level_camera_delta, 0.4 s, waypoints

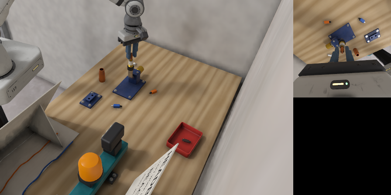R -10 660 925, 0 100 0, -81 -1 -58, 20. Base. Camera 852, 6 70 71, 100 -8 0

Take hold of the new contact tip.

R500499500500435500480 B500500500
